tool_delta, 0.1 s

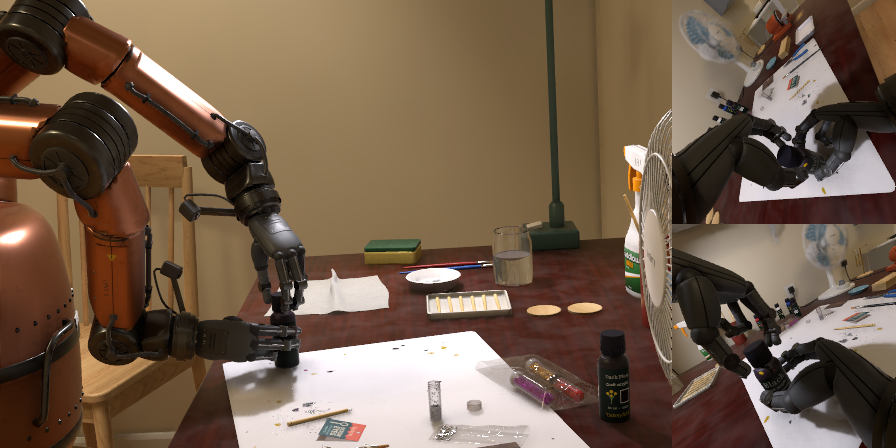R -109 454 1437, 73 25 63, 66 -1 -75, 38, tips 13 14 104, 20 64 105, 5 64 106, -8 33 54. L -109 408 1440, -1 100 0, -59 -1 81, 40, tips 13 -13 104, 20 -66 105, 5 -65 105, -8 -34 56. Camera 503, -2 21 98, 100 8 0

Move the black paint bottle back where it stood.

R501500502500500500491t500505500i500495500m500494500r500500500 L498500500500500500501t500500500i500500500m500500500r500500500
